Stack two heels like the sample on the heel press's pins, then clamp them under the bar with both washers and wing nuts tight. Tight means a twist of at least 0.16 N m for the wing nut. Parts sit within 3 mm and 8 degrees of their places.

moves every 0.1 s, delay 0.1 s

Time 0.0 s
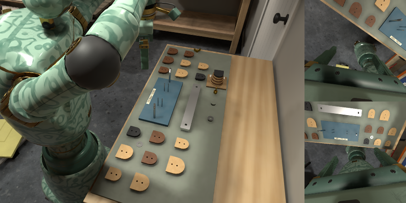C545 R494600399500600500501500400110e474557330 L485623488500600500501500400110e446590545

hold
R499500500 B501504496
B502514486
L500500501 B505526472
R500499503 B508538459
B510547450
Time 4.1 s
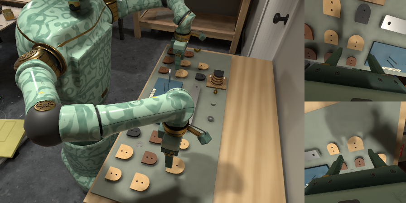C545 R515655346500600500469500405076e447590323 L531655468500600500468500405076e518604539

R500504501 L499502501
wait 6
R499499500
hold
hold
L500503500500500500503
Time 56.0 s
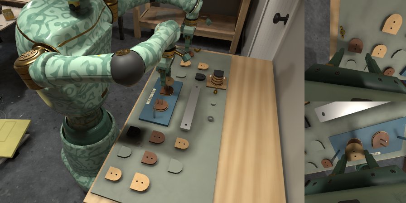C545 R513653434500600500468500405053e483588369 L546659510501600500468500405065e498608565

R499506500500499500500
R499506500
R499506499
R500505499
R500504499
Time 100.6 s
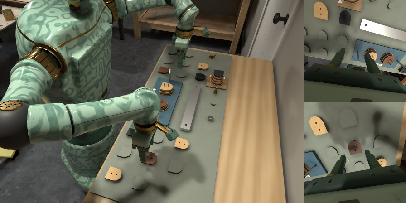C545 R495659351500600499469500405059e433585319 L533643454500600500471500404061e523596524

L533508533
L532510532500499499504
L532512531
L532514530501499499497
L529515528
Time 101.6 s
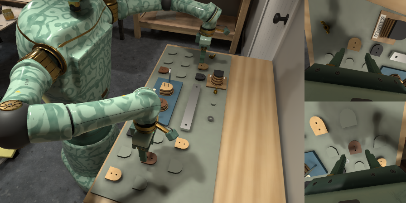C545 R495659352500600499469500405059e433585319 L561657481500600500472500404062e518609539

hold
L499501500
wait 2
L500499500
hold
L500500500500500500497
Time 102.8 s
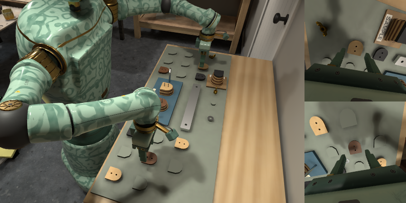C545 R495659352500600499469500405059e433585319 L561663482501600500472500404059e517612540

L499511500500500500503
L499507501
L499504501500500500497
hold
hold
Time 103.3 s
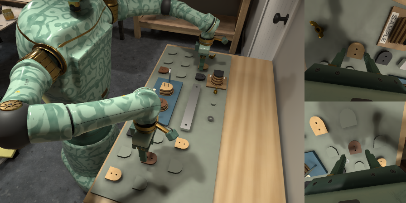C545 R495659352500600499469500405059e433585319 L561668482500600500472500404057e517615540

L500499500500500500483
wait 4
L499500500500500500490
hold
hold
L500499501
L500498501
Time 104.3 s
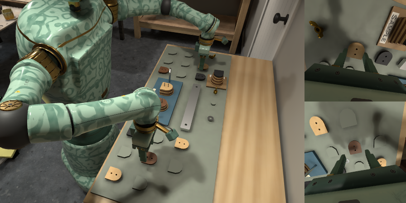C545 R495659352500600499469500405059e433585319 L561668482500600500472500404047e517615540

L499493501
L498487500
L496478497
L494471492
L486470482
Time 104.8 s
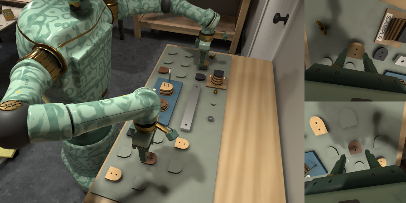C545 R495659352500600499469500405059e433585319 L561661481501600500472500404047e517612540

L479472472
L475474467
L473476464e507486479
L473479464
L473482464
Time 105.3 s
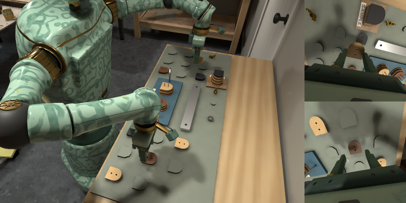C545 R495659351500600499469500405059e433585319 L549647465501600501472501404047e520603533

L471488463500501500500
L470494462
L469497463
L469498463499501501500
L469498463e503496468
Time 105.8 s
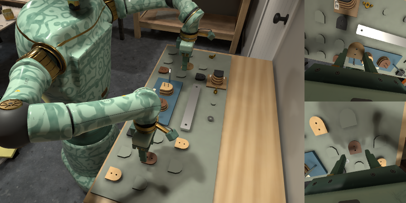C545 R495659351500600499469499405059e433585319 L533643445501600501471501404047e523596518

L469498462e502496465
L469498462e500495464
L469499463e497495463
L470499463e495496463
L471501463
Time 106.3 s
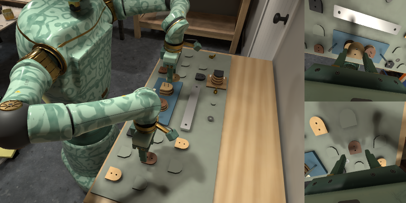C545 R495659351500600499469500405059e433585319 L517642425500600501471501404047e524593499

L475508467
L479514474
L485518485
L493519494
L498515498
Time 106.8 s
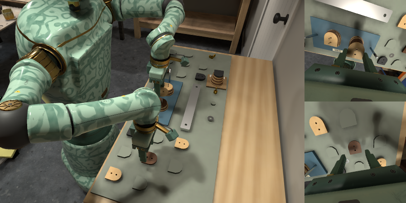C545 R495659351500600499469500405059e433585319 L506648411500600501471501404047e521594483

L500510500
L500505500
L499502501
hold
hold
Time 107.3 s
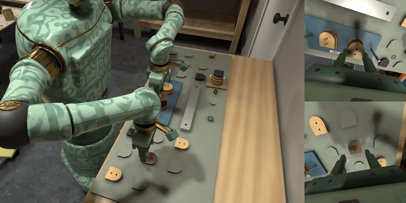C545 R495659351500600499469500405059e433585319 L506653411500600500471500404047e521598482

hold
L499500500500501500500
L499503501
L499505501
L499505501500500499500
L499504500e500507500
L499504500e501508500
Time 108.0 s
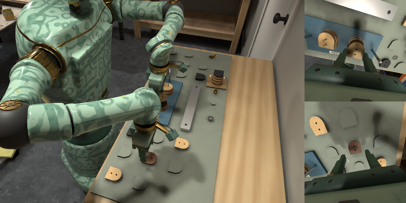C545 R495659351500600499469500405059e433585319 L506654411500600500470500405047e521599482

L499505500e501505500
L500505501
L500504500
L499505500
L499505500
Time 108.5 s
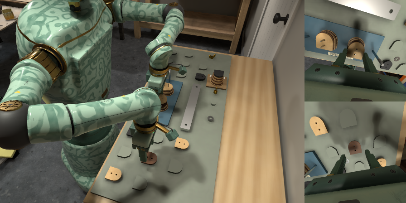C545 R495659351500600499469500405059e433585319 L506657411501600500470500405047e521602482

L500504500
L500504501
L499505501
L499504500
hold
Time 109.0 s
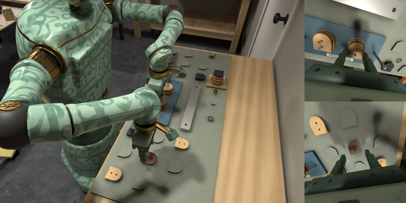C545 R495659351500600499469500405059e433585319 L506660411501600500470501405047e521604482

hold
hold
L500499501500500500514
L500500501500500500509
hold
hold
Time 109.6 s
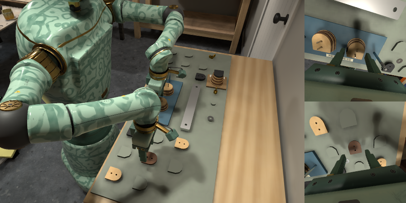C545 R495659351500600499469500405059e433585319 L506660411501600500470501405056e521604482

hold
hold
L499493500
L499485500
L500476501
L501469504
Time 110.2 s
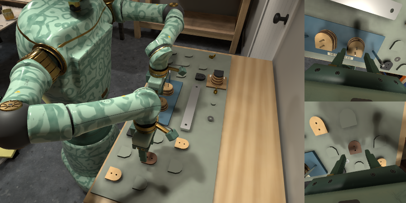C545 R495659351500600499469500405059e433585319 L506656411501600500470500405056e521602482

L501467515
L501470528e504481527
L502481540
L503492547500501500504
L504498550
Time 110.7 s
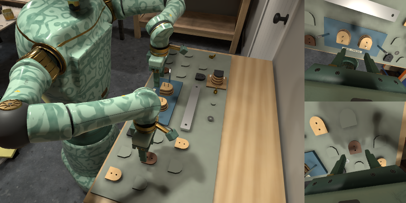C545 R495659352500600500469500405059e433585319 L507643424501600500470500405056e523591493

L505498550e502502549
L505500550
L505501550
L505501550
L504502550501500501503
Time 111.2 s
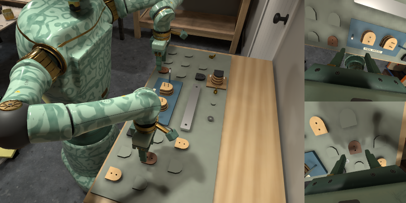C545 R495659351500600500469500405059e433585319 L510642450501600499469499405060e523592520

L504505549e485511549
L504510546501500500495e483515546
L503520536e485519535
L502529523
L500529511
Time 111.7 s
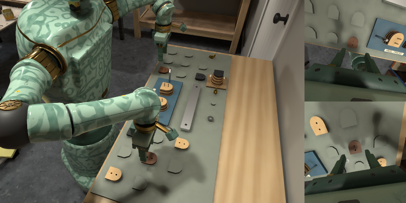C545 R495659352500600499469500405059e433585319 L512649473501600499469500405058e515599544

L500523504
L499516500
L499510500
L500504500500501500500
L500501500
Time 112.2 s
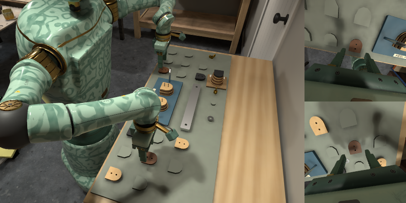C545 R495659352500600499469500405059e433585319 L512659474501600500469500405058e514606547

L500500500500500500500
hold
hold
L499505500500500500497
L500511499500500500496
L500515499
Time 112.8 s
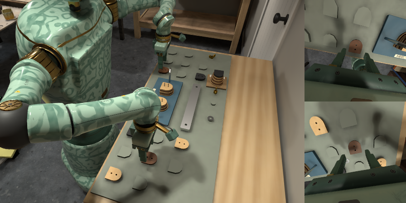C545 R495659352500600499469500405059e433585319 L512660474500600500468500405054e514607547

L500515500
L499513501
L499510501
L499506500
L499503500
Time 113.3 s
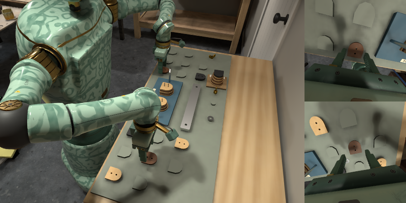C545 R495659352500600499469500405059e433585319 L512667474500600500468500405054e514611547

hold
hold
L500500500500500501483
hold
hold
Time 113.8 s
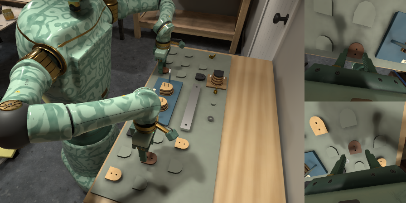C545 R495659352500600499469500405059e433585319 L512668474500600500468500405045e513612547

hold
hold
L499500500500500499490
hold
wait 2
L500493501
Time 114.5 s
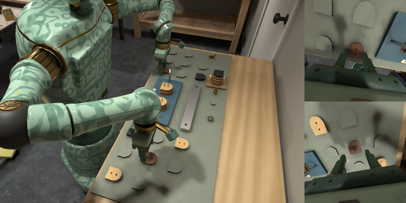C545 R495659352500600499469500405059e433585319 L512668474500600500468500405044e514612547

L500485500
L500476500
L499468499
L499459498
L499455493
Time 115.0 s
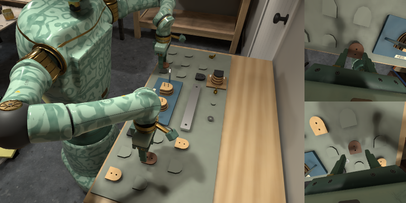C545 R495659352500600499469500405059e433585319 L512658474501600500468500405044e514606547

L500463479
L501476465e516483462
L501488456500500501500
L500496452
L500499451
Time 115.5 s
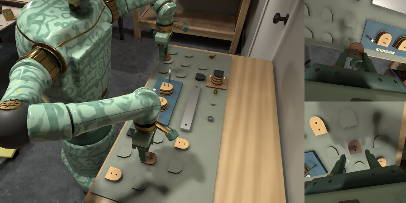C545 R495659351500600499469499405059e433585319 L512642461500600501469501405044e520594532

L501501452
L501507457e507506457
L500513464e505512464
L500518477e503515478
L499519490e501516491
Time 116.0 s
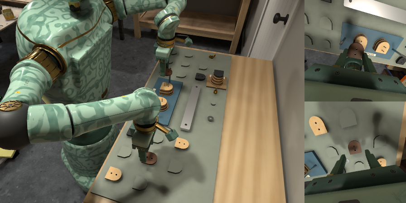C545 R495659351500600499469499405059e433586319 L512645437499600501469501405044e524594508

L499516497
L500510499
L501506499
L500503500
hold
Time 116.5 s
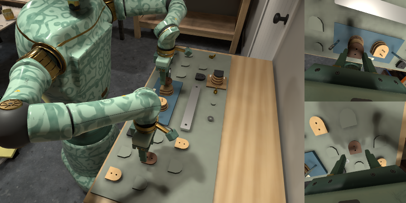C545 R495659352500600499469500405059e433585319 L512652434500600500469500405044e525600506

hold
hold
hold
L500502500
L501504500
L501505500
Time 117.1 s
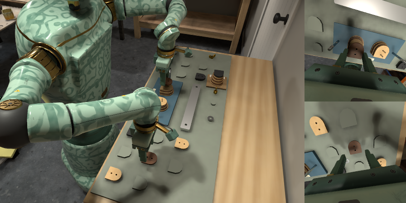C545 R495659351500600499469500405059e433585319 L513653434500600500469500405044e525600506

L500504500
L499504501
L499505501
L499505501
L499504500
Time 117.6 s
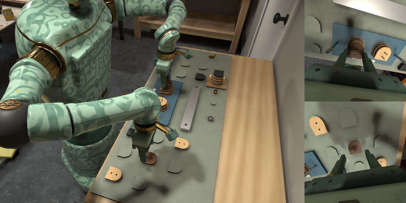C545 R495659351500600499469500405059e433585319 L513656434500600500469500405044e525602506

L499504500
L499504500
L500505500
L500504500
L500503500
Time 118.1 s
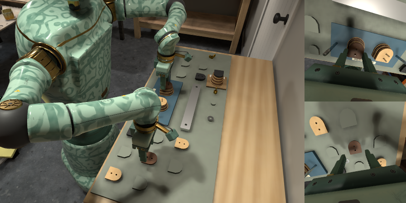C545 R495659351500600499469500405059e433585319 L513658434500600500469500405044e525604506

hold
hold
L499500501500500500514
L499500501500500500509
hold
hold
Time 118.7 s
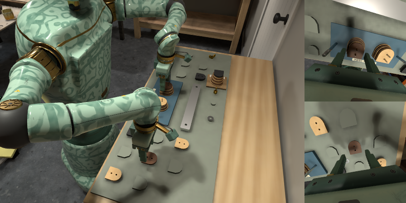C545 R495659351500600499469500405059e433585319 L513659434500600500468500405053e525605506

hold
hold
L500493500
L500486500
L501478500
L503472502
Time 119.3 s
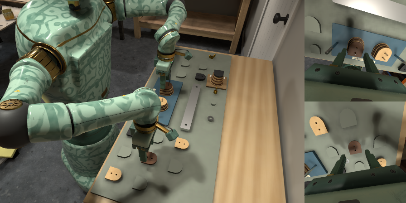C545 R495659351500600499469500405059e433585319 L513655434500600500469500405053e525603506

L512470508e499483508
L522473514e499488514
L532484519e499496519
L537493522501501500504e498502521
L538499524e498506520
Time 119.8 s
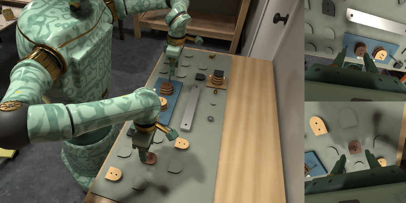C545 R495659351500600499469500405059e433585319 L524643440500600500468500405053e524595512

R499500500 L538499524500500499500e498507518
L539499523
L539499523
L537504524
L535510523500500500503
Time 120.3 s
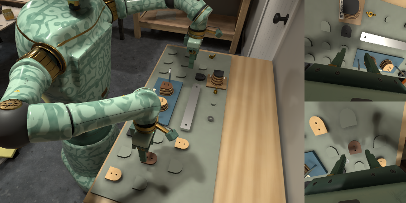C545 R495659351500600499469500405059e433585319 L545643453500600500468500405057e523599521

L526520516
L515527509501500499496
L506527504
L500522501500500499500
L498515500
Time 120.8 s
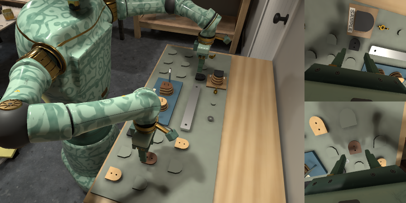C545 R495659351500600499469500405059e433585319 L555655459500600501468501405055e523607524

L499509501
L500504501
L499502501
hold
hold
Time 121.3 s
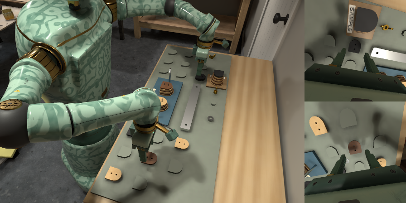C545 R495659351500600499469500405059e433585319 L555658460500600500468500405055e523610525

hold
R500505500500500500497
R501511500500500500495
R501515500500500500505
R500516500
R499514500
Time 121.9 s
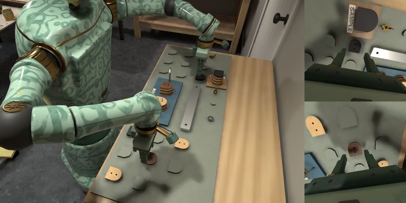C545 R496663351500600499469499405054e434586319 L555658460500600500468500405055e523610525

R500510500
R500507500
R499504500
hold
hold
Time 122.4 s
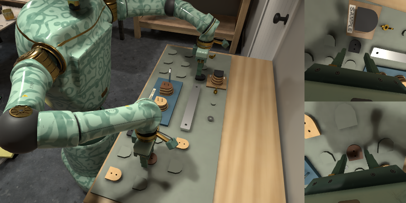C545 R496669351500600499469500405054e435589319 L555658460500600500468500405055e523610525

R500500501500500500483
hold
hold
R499499500
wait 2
R500493500500500500490
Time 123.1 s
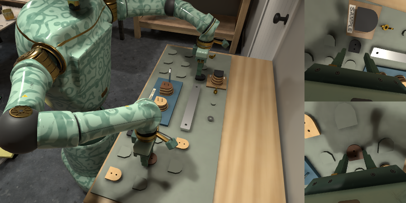C545 R495669351500600499469500405044e435589319 L555658460500600500468500405055e523610525

R500486501
R500477505
R500471512
R503469524
R506471536
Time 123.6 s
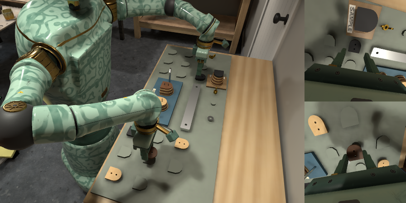C545 R496660354500600500469500405044e434585319 L555658459500600500468500405055e523610525

R507474542
R507476544
R506479545501501500500
R506484546
R507490548e529488525
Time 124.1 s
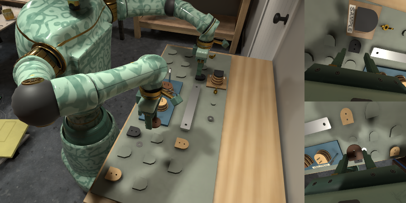C545 R499646375500600499469499405044e446577328 L555658460500600500468500405055e523610525

R508496550
R508498551
R508500550
R507506544
R506512536
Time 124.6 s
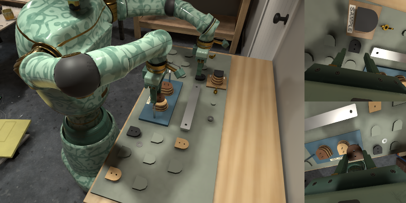C545 R503643399500600499469499405044e463573343 L555658460500600500468500405055e523610525

R504517522
R502518510
R501515502
R500510500
R500505500
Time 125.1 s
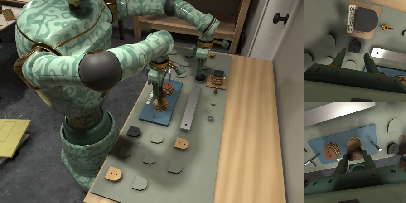C545 R505651412500600500469500405044e471577351 L555658460500600500468500405055e523610525

hold
R499500499
hold
hold
R500499500
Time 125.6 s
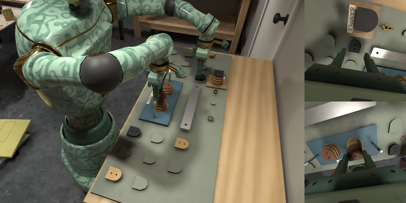C545 R505653412500600500469500405044e471578350 L555658460500600500468500405055e523610525

hold
R500501500
R500504500
R499505500
R499504500
R499504500
R500505500
